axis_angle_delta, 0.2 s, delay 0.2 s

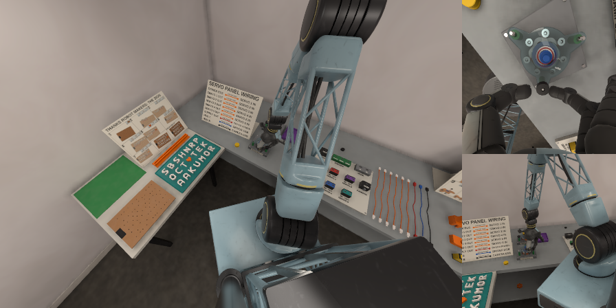R 527 -179 65, 1 0 -100, 23 -97 0, 30, tips 0 -25 158, 30 125 156, 0 28 161, -30 124 157. Base. Camera 9 186 872, 54 -13 -83, -24 -97 0

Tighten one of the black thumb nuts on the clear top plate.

position: -0.8 -2.3 -0.1; rotation: 0.23 0.25 -0.94 0.3; gripper: 2.3; thumb: 0.0 0.0 0.0; index: 0.0 0.0 0.0; middle: 0.0 -0.7 -0.3; ring: 0.0 0.0 0.0
base: 0.0 0.0 0.0
